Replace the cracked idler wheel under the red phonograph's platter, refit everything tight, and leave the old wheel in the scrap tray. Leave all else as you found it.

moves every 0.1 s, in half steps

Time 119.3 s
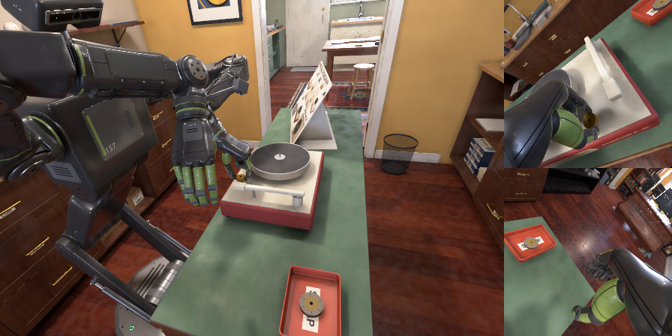C533 R472572352500600500511500401060t515509624i521584625m504584625r487584622l473583611e417504326 L480607412500600500403500524012t515472624i516434625m506456566r490459558l479460553e481545489

L498442502i500507498m500499498l500499498e496464511
L498440502e494460509
L498448500m500499499r499498499
L500464498
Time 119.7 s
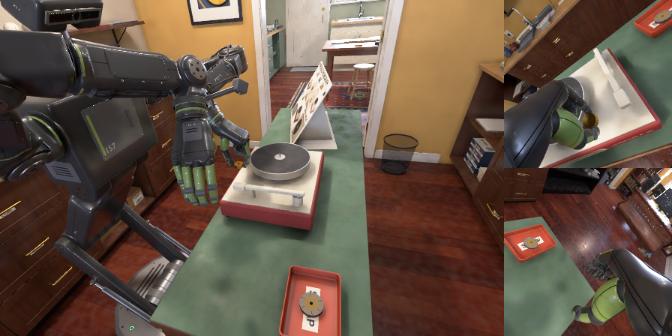C533 R472572352500600500511500401060t515509624i521584625m504584625r487584622l473583611e417504326 L480596412500600500403500524012t515472624i515434625m506455564r490459557l478459552e480538490

L500482500
hold
L498498500
hold
hold
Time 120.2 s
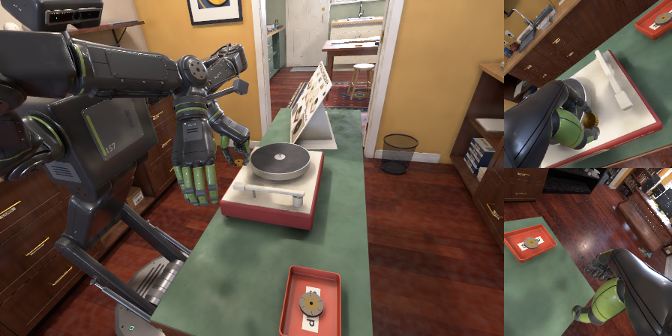C533 R472572352500600500511500401060t515509624i521584625m504584625r487584622l473583611e417504326 L481594412500600500403500524012t515472624i515434625m506455563r490457557l478459552e479537491

L504484503
L513472508500496500500
L537478521500490500500
L561490534500484500500
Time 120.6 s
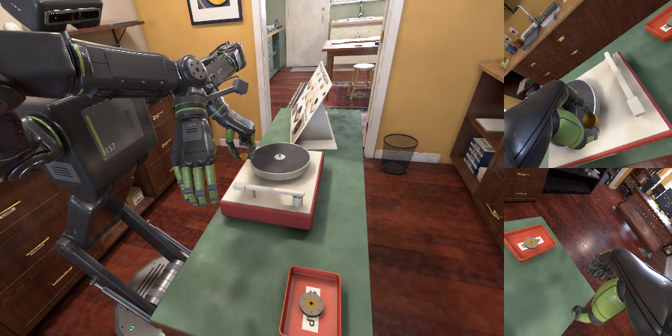C533 R472572352500600500511500401060t515509624i521584625m504584625r487584622l473583611e417504326 L487591415500600500402500519012t515472624i515434625m506455563r490457557l478459552e478535494

L581498546500478500500
L592502554500476500500e486508544
L590508551500478500500e487508536
L581514546500482498500t500492498e491512525
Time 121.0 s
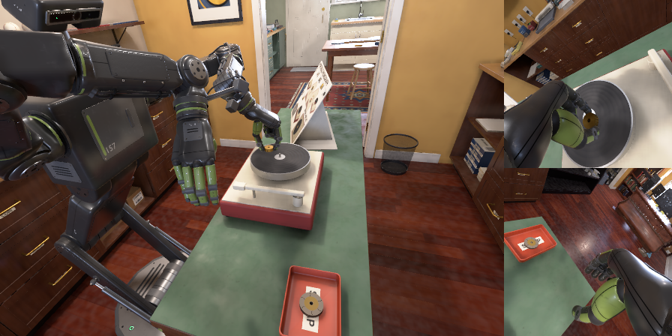C533 R472572352500600500511500401060t515509624i521584625m504584625r487584622l473583611e417504326 L507592426499600500400499502012t515472624i515434625m506455563r490457557l478459552e475537503

L557520531500488498500t500490497i502509497
L532520516t500488497i502511497l500499499
L513514507t500488497i502512497
Lt501488497m500500499
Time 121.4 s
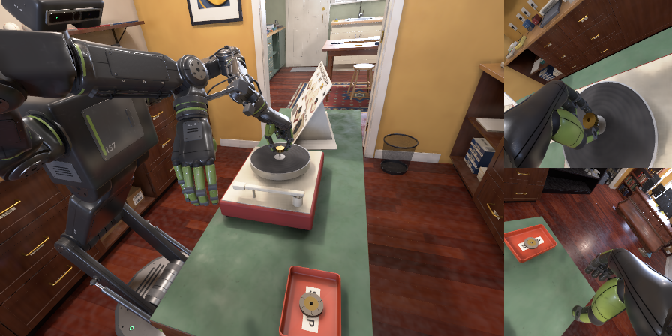C533 R472572352500600500511500401060t515509624i521584625m504584625r487584622l473583611e417504326 L514596430500600500400500498012t514471624i516434625m506455563r490457556l478458551e475540505

hold
Lt501493499i501507499r500499499
hold
Lm500500501
L496496497t501493498r500501500l501501501
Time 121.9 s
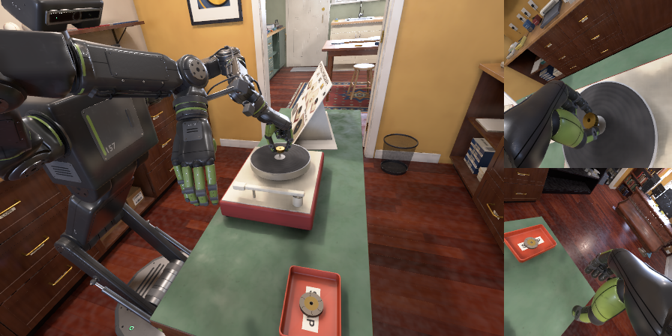C533 R472572352500600500511500401060t515509624i521584625m504584625r487584622l473583611e417504326 L514596430500600500400500498012t514472625i516433626m506455563r490456556l478458551e475540505

L494496497
hold
hold
hold
L498506502
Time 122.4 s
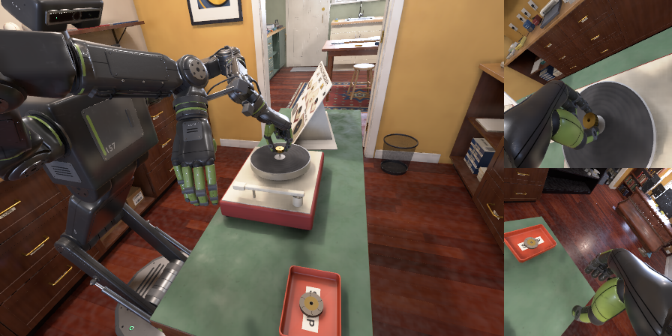C533 R472572352500600500511500401060t515509624i521584625m504584625r487584622l473583611e417504326 L513596430500600500400500498012t514472624i516433626m506455563r490458556l478459551e475540505

L497514506
L497516506
L500514502
hold
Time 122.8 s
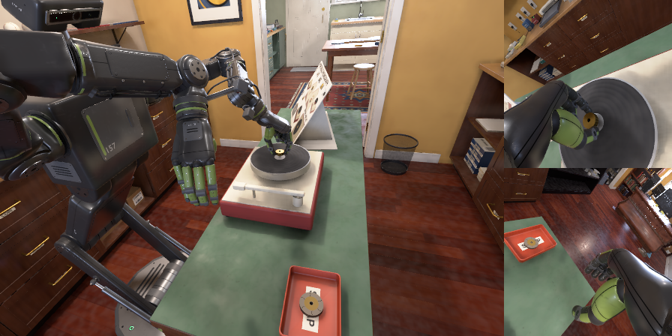C533 R472572352500600500511500401060t515509624i521584625m504584625r487584622l473583611e417504326 L513600430500600500400500498012t515472624i516434626m506455563r490458556l478459551e475542506

hold
L498498500
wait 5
Lt502492498i500506498
hold
hold
L498500502500518500500
